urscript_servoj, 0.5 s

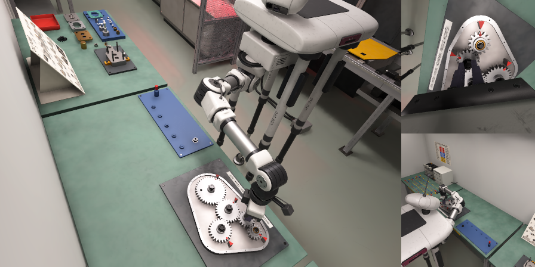R joints -17 108 -98 74 -70 88 141, 597 495 66, -1 0 -100, 78 62 0, 16. Torso joints 575. Base. Camera 1021 680 832, -45 -53 -72, -84 53 13
servoj([-0.3003, 1.8834, -1.7134, 1.2830, -1.2250, 1.5286, 2.4537])
rq_move(217)
set_torso([0.575])
set_base([0.000, 0.000, 0.0000])

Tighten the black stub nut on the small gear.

servoj([-0.3045, 1.8882, -1.7160, 1.2784, -1.2280, 1.5323, 2.4600])
rq_move(183)
